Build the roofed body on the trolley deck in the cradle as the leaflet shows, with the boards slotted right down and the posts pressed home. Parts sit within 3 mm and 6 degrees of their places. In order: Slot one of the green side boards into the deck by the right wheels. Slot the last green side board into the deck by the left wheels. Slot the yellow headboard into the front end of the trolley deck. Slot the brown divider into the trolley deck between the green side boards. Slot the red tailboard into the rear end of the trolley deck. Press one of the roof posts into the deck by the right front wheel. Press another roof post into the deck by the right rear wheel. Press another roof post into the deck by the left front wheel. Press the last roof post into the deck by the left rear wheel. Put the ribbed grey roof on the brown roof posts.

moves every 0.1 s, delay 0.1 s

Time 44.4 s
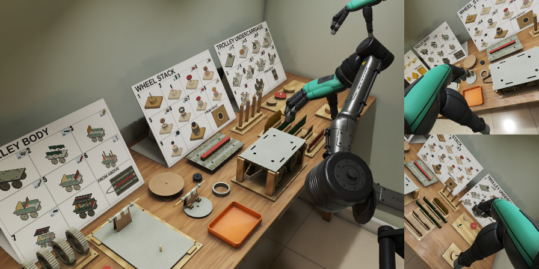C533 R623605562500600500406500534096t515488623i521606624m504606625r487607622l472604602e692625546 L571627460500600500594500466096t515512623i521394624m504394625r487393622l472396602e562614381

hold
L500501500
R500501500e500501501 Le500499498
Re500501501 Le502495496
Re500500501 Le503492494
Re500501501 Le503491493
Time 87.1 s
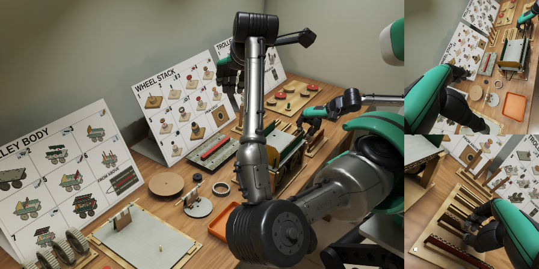C533 R594694544489599509420486559008t515535625i524558626m506558625r490540566l478539559e704644514 L521599429500600500515500401096t515512623i521394624m504394625r487393622l472396602e524607344

Rt500505500i500495500m500495500
Rt500505500i500494500m500495500
R500495500t500504498i499498499m500499499
R500486500t501508497i499498498m500498498r500500497l501501498
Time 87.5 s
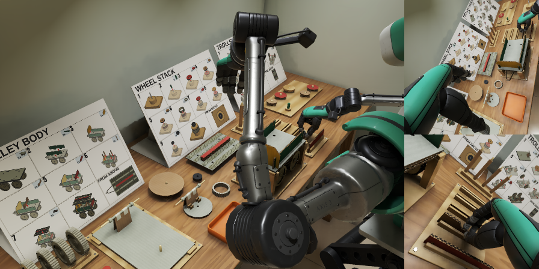C533 R594694544489599509420486559001t515538625i524554626m506554626r490540566l478539559e704644514 L521599429500600500515500401096t515512623i521394624m504394625r487393622l472396602e524607344

R499475500
R500465500t501510497i499495498m500495498r500500497l501501497
R498457499500498500500t501509498i499494499r500500497
R493451498500494500500r500500497l500500498
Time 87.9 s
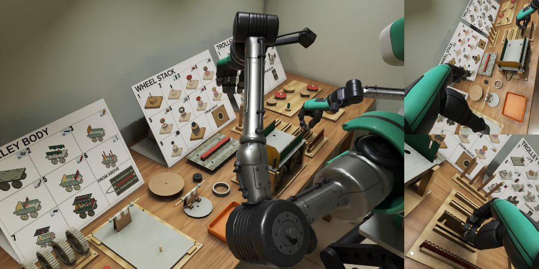C533 R594682544489599509420486559000t515539624i524554625m506554625r490540563l479540557e704640516 L521599429500600500515500401096t515512623i521394624m504394625r487393622l472396602e524607344

R489449496500489500500
R486450494499485500500r500501498l500500498e486489513
R485459491499483499500
R484471487500482499500
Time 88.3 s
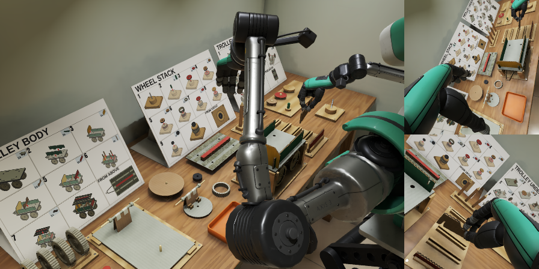C533 R589660542488599506411486543000t515539625i524553626m507554626r490541560l479540555e698636522 L521599429500600500515500401096t515512623i521394624m504394625r487393622l472396602e524608344

R483482483500482500500r499501499l500501499
R484491481500482500500
R484497480500481500500
R484499480500481500500
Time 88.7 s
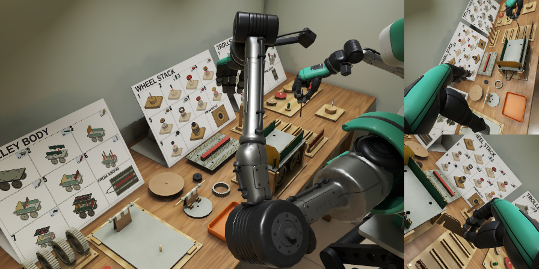C533 R583654535487599504403487521000t515539625i524553626m507554626r490542559l478541554e692637524 L521599429500600500515500401096t515512623i521394624m504394625r487393622l472396602e524608344

R485500480500481500500
R485500479500482500500
R485500479499482499500
R485500479500481499500
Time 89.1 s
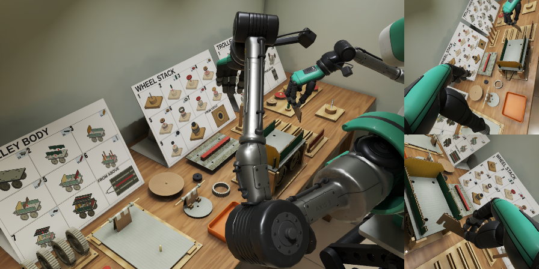C533 R575654524488599500401488489000t515539625i524553626m507554626r490542559l478541553e681640526 L521599429500600500515500401096t515512623i521394624m504394625r487393622l472396602e524608344

R484500479500481500500
R484500479500482500500
R484500480500482500500
R485499480500481500500
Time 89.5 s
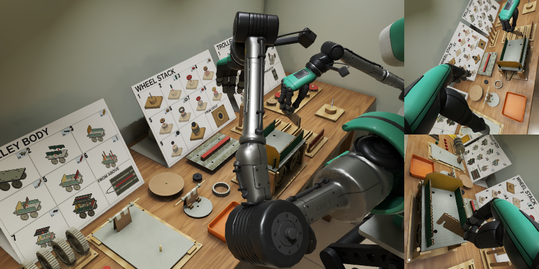C533 R569654516489599497407488465000t515539625i524553626m507554626r490542559l478541553e673641526 L521599429500600500515500401096t515512623i521394624m504394625r487393622l472396602e524608344

R485499479500481500500
R484500479500482500500
R484501479500482499500
R485500479500482499500
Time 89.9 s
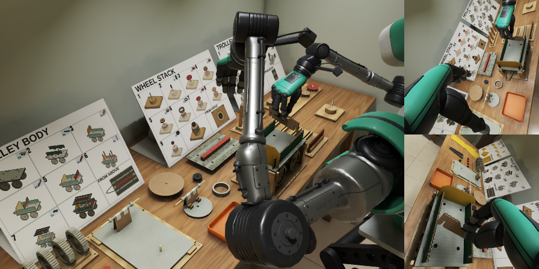C533 R562654507490599494421489440000t515539625i524553626m507554626r490542559l478541553e660642526 L521599429500600500515500401096t515512623i521394624m504394625r487393622l472396602e524608344

R487502481500483500500
R489506485500487500500
R493509490500492500500
R498509496
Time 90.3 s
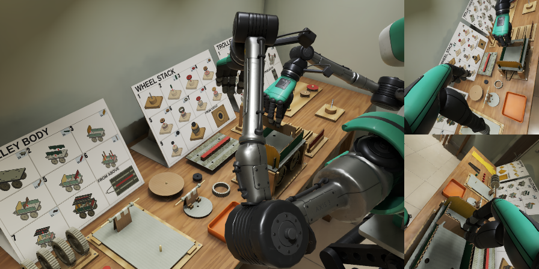C533 R556655499493599492438490422000t515539625i524553626m507554626r490542559l478541553e649642524 L521599429500600500515500401096t515512623i521394624m504394625r487393622l472396602e524608344

R500506500
R501503500
R500500500500500500500
R500499500
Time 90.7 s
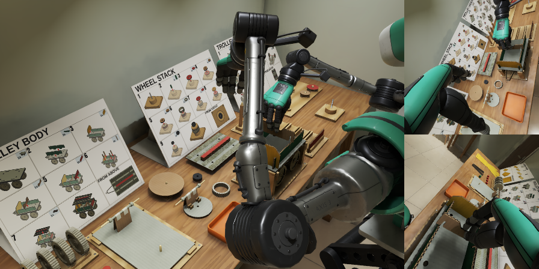C533 R556658498493599492440489420000t515539625i524553626m507554626r490542559l478541553e648643523 L521599429500600500515500401096t515512623i521394624m504394625r487393622l472396602e524608344

hold
hold
Rt502510497l501499500
Rt502508498i499497499m499496499
R500500500
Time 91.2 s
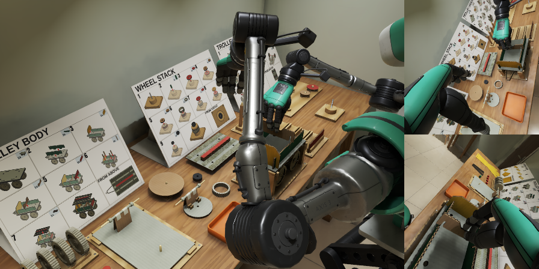C533 R556658498493599492440489420000t515539625i524553626m507554626r490542559l478541553e648643523 L521599429500600500515500401096t515512623i521394624m504394625r487393622l472396602e524608344

Ri499496499l501499500
Rm500496498
Rt501507497
hold
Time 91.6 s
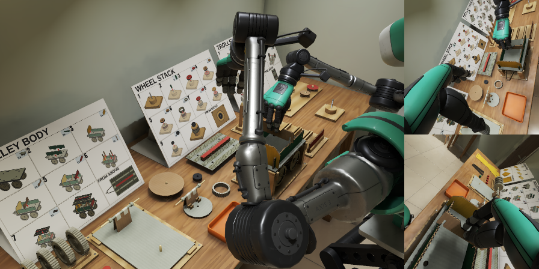C533 R556658498493599492440489420000t516539625i524554626m506554626r490542559l479539554e648643523 L521599429500600500515500401096t515512623i521394624m504394625r487393622l472396602e524608344

hold
hold
hold
R501500501495499503500
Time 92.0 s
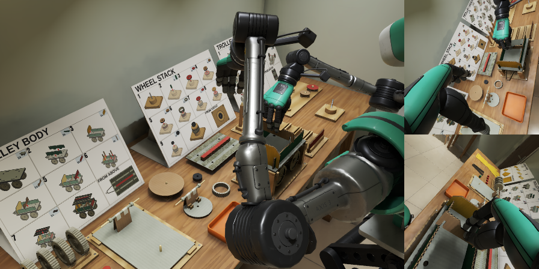C533 R556658498493599492440489420000t516539625i524553626m506553626r490542559l479539554e648643523 L521599429500600500515500401096t515512623i521394624m504394625r487393622l472396602e524608344

R502500502490498507500
R503501503488498508500
R503501503489498507500
R501501501493499504500
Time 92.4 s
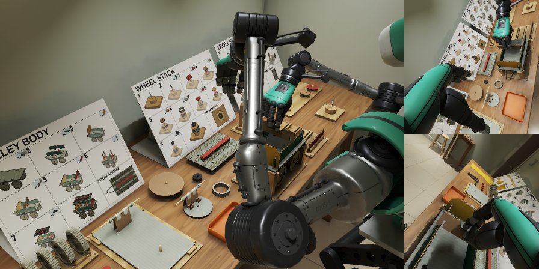C533 R556658498485596478444473422000t516539625i524553626m506553626r490542559l479539554e652648521 L521599429500600500515500401096t515512623i521394624m504394625r487393622l472396602e524608344

hold
hold
hold
R501500501497500503500e505501500
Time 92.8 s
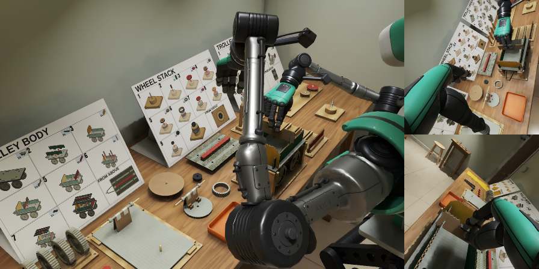C533 R556658498483595474445469422000t516539625i524553626m506553626r490542559l479539554e652649521 L521599429500600500515500401096t515512623i521394624m504394625r487393622l472396602e524608344

R501502502494500505500
R501504501
R501505500
R500507499
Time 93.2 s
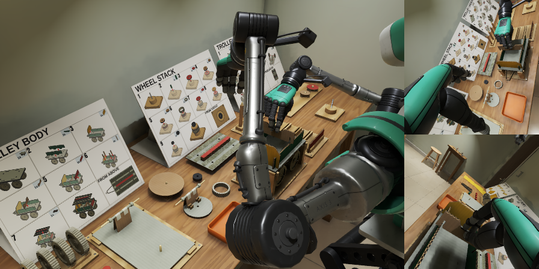C533 R556659498479593469447462424000t516539625i524553626m506553626r490542559l479539554e654650520 L521599429500600500515500401096t515512623i521394624m504394625r487393622l472396602e524607344

R500509499
R500510500
R501509500
R501507500
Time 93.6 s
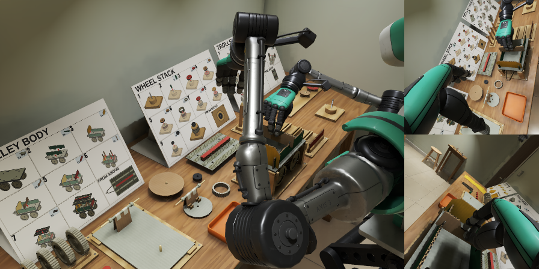C533 R556663498479593469447462424000t516539625i524553626m506553626r490542559l479539554e655652519 L521599429500600500515500401096t515512623i521394624m504394625r487393622l472396602e524607344

R500505500
R500503500
hold
hold
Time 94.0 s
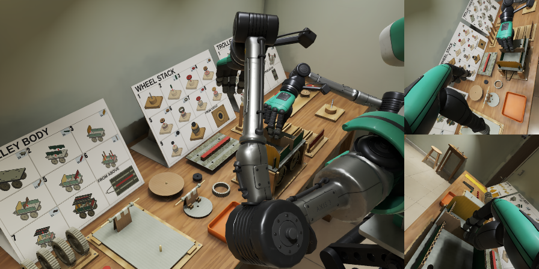C533 R556665498479593469447462424000t516539625i524553626m506553626r490542559l479539554e655653519 L521599429500600500515500401096t515512623i521394624m504394625r487393622l472396602e524607344

hold
R500499501499500501500
R500499502
R501500501499500501500
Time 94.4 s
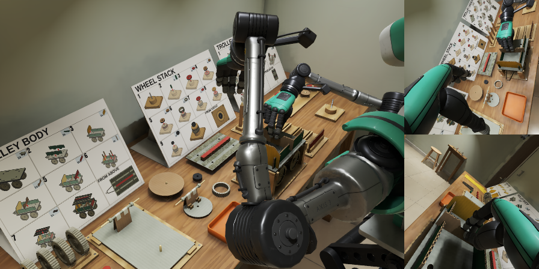C533 R556665498478592468447461425000t516539625i524553626m506553626r490542559l479539554e655653519 L521599429500600500515500401096t515512623i521394624m504394625r487393622l472396602e524607344

hold
hold
hold
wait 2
R500501500
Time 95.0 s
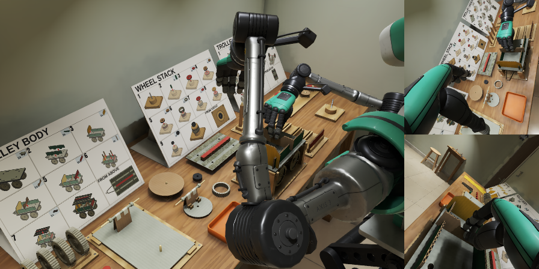C533 R556665498477592467447460425000t516539625i524553626m506553626r490542559l479539554e656653518 L521599429500600500515500401096t515512623i521394624m504394625r487393622l472396602e524607344

R500502499
R500504499
R500504500
R500505500
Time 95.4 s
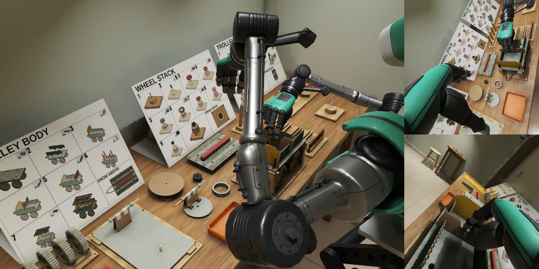C533 R556666498478592467447460425000t516539625i524553626m506553626r490542559l479539554e656654518 L521599429500600500515500401096t515512623i521394624m504394625r487393622l472396602e524607344

R500506500
R500507500
R500507500
R500504500
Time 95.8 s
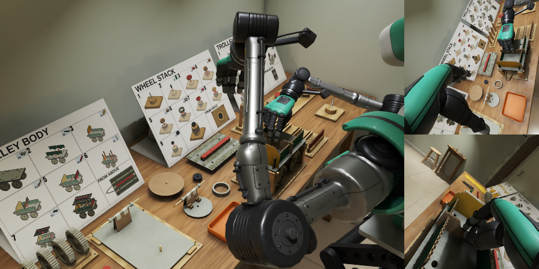C533 R556669498478592467447460425000t516539625i524553626m506553626r490542559l479539554e656655518 L521599429500600500515500401096t515512623i521394624m504394625r487393622l472396602e524607344

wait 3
Rt501505498i499497499m500497499
Rt500502500i500499500m500499500
Rt500499500i500501500m500501500
Rt500499500i500501500m500501500
R500502500t500498500i500502500m500502500
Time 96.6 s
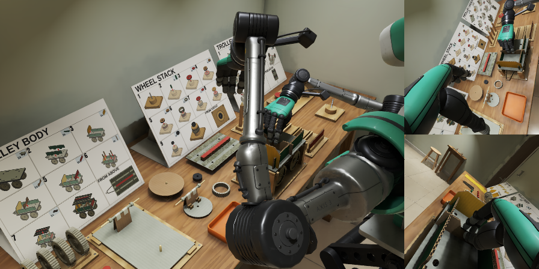C533 R556670498477592467447460425002t516538625i524555627m506554626r490542559l479539554e656655517 L521599429500600500515500401096t515512623i521394624m504394625r487393622l472396602e524607344

Rt500497500i500503500m500503500
Rt500494499i499507499m500506499r500500501l500500501
R500499500t500494499i499507499m500507499r500500502l500500503
Rt500497500i500505499m500505500l500500503
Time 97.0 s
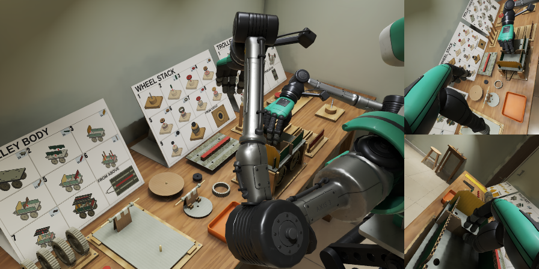C533 R556671498478592467447460425010t516534624i524559626m506559625r490542559l479539554e656655517 L521599429500600500515500401096t515512623i521394624m504394625r487393622l472396602e524607344

Rm500502500r500500502l500500504
R500497500r500500502
R500485500i500499500r500500502
R501472501r500500502l501500502
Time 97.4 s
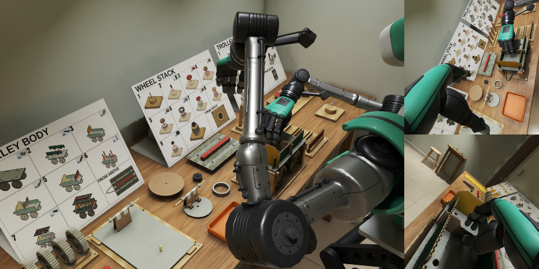C533 R556668498478592467447460425016t516532625i524562625m506562625r490542562l478539558e656654518 L521599429500600500515500401096t515512623i521394624m504394625r487393622l472396602e524607344

R504470505500505499500r500500502
R509475510500510498500
R512485514500514498500r500499501
R514496516500517497500r500499501
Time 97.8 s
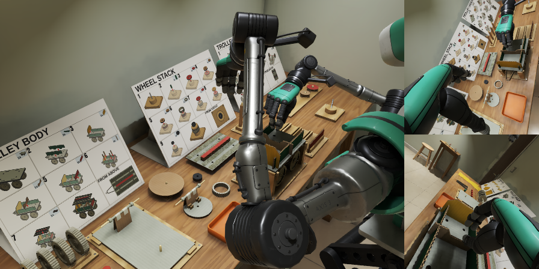C533 R559658502475592471437462433015t516532625i524562625m506562625r490541564l479539560e661651521 L521599429500600500515500401096t515512623i521394624m504394625r487393622l472396602e524607344

R514500516500518497500e530496504
R513501516500518497500r500499501
R513501516501517496500
R513501516501517496500
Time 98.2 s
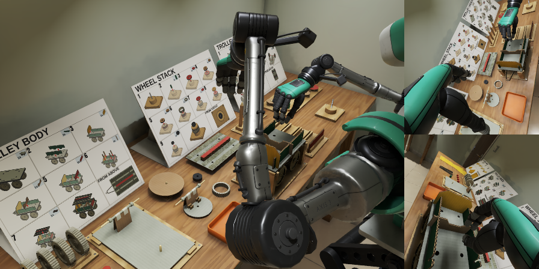C533 R565658510474594478419466452015t516532625i524562625m506562625r490540566l479539560e673649522 L521599429500600500515500401096t515512623i521394624m504394625r487393622l472396602e524607344

R514501516501518497500
R514501516500518497500
R514501516500517497500
R513501516501517497500
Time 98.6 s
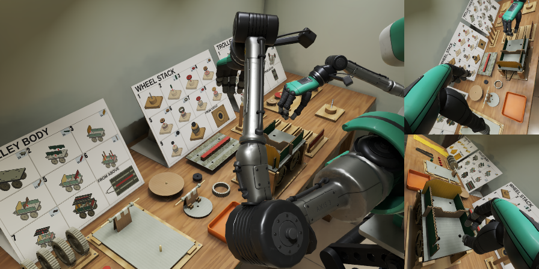C533 R570658517473595485409470473015t516532625i524562625m506562625r490540566l479539560e682647522 L521599429500600500515500401096t515512623i521394624m504394625r487393622l472396602e524607344

R513501516501518496500
R513502516501518496500
R515504515501517497500
R516505515500517497500
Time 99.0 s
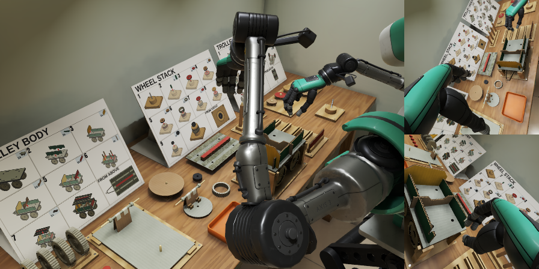C533 R577660525476597494403476501015t516532625i524562625m506562625r490540566l479539560e693643521 L521599429500600500515500401096t515512623i521394624m504394625r487393622l472396602e524607344

R517506514500518496500
R519509513501518496500
R521513512501517497500
R524516511501517497500
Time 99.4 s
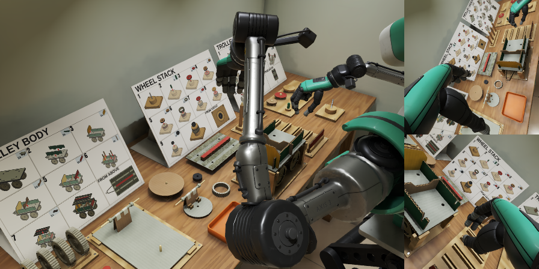C533 R584663531479598500405480524015t516532625i524562625m506562625r490540566l479539560e699640519 L521599429500600500515500401096t515512623i521394624m504394625r487393622l472396602e524607344

R527520509501518496500
R528524508501518496500
R527527508500517496500
R525529507500515497500
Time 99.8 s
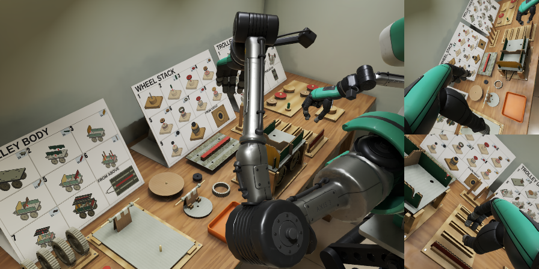C533 R598674535486599506415485551015t516532625i524562625m506562625r490540566l479539560e710635514 L521599429500600500515500401096t515512623i521394624m504394625r487393622l472396602e524607344

R518529505501510498500
R510525502500505498500
R504515501500502499500
hold
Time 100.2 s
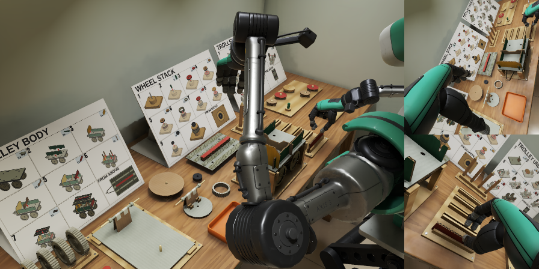C533 R603684537489599508421486559015t516532625i524561625m506562625r490540566l479539560e713634512 L521599429500600500515500401096t515512623i521394624m504394625r487393622l472396602e524607344

hold
hold
R499508500
R499516500e498505500
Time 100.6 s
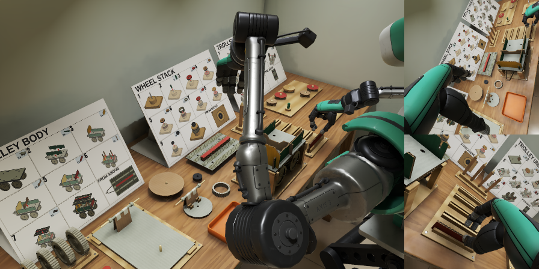C533 R603686537489599508421486559015t516532625i524561625m506562625r490540566l479539560e713635512 L521599429500600500515500401096t515512623i521394624m504394625r487393622l472396602e524607344

R500518500
R500516500
R500513500
R500509500
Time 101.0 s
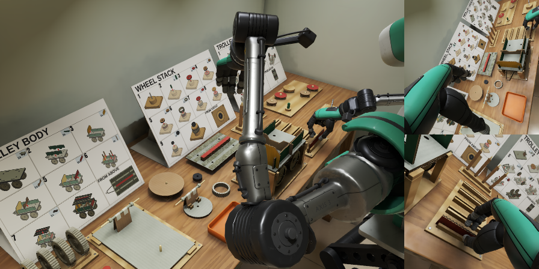C533 R603693537489599508421486559015t516532625i524561625m506562625r490540566l479539560e713637512 L521599429500600500515500401096t515512623i521394624m504394625r487393622l472396602e524608344

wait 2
R500500500
hold
Rt499503500i500497500m500497500
Rt499505500i500495500m500495500
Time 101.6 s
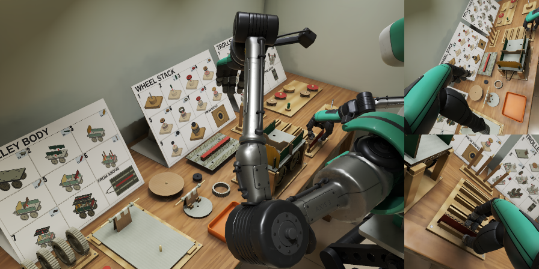C533 R603694537489599508421486559015t516532625i524561625m506562625r490540566l479539560e712638511 L521599429500600500515500401096t515512623i521394624m504394625r487393622l472396602e524608344

Rt500505500i500495500m500495500
Rt500505500i500495500m500495500
Rt500505500i500495500m500495500
Rt500505500i500494500m500495500
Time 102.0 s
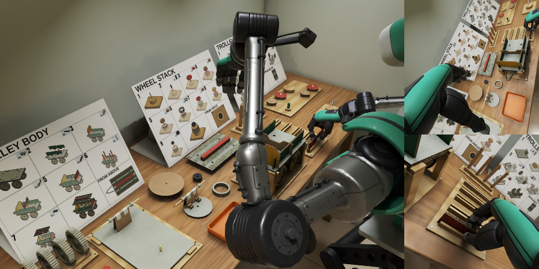C533 R603694537489599508421486559003t515538625i524555626m506555626r490540566l479539560e712638511 L521599429500600500515500401096t515512623i521394624m504394625r487393622l472396602e524608344

R500498500t500502499i499499499m500499499
R500491500t501507497i499498498m500498498r500500499l500500498
R500480500t501508497i499498498r500500497l500500497
R501468500t501508498i499496499m499497499
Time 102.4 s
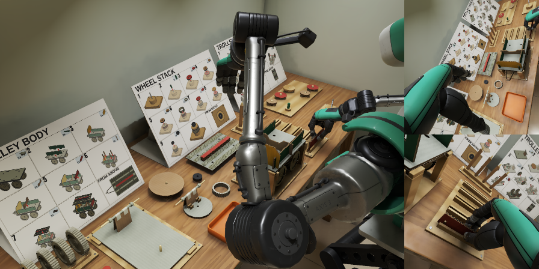C533 R603690537489599508421486559001t515539624i524554625m507555625r490540565l479539558e713636512 L521599429500600500515500401096t515512623i521394624m504394625r487393622l472396602e524608344

R499459501m499496499r500500497l501500497
R491455503500496500500r500500497
R481453506500492499500l501501498
R474454508500489499500
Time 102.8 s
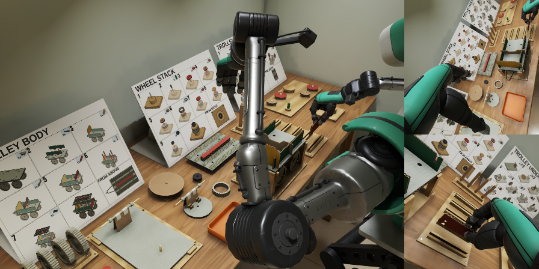C533 R600674538489599508418486556000t515539625i524554626m506554625r490540561l479539556e712632514 L521599429500600500515500401096t515512623i521394624m504394625r487393622l472396602e524608344

R471457507500486500500r500501498l500501498
R474466502500484500500
R479476496500482500500
R484485492500481500500r500501499
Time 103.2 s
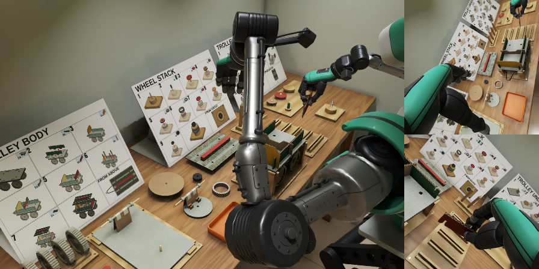C533 R588656539488599505407487533000t515539625i524554626m506554625r490541559l479540553e697638521 L521599429500600500515500401096t515512623i521394624m504394625r487393622l472396602e524608344

R487491490500481500500
R488495489500482500500
R489498488500482500500
R491499488500481500500
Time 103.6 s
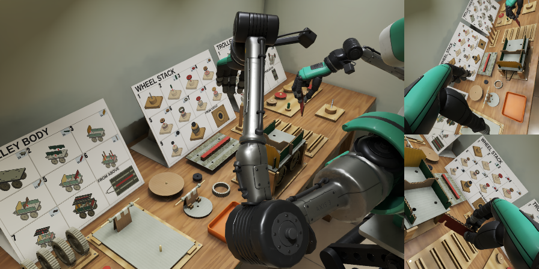C533 R582654534488599502401487506000t515539625i524554626m506554625r490541559l479540553e690640523 L521599429500600500515500401096t515512623i521394624m504394625r487393622l472396602e524608344

R491499488500481500500
R491500487500481500500
R491501487500481499500
R491501487500482499500
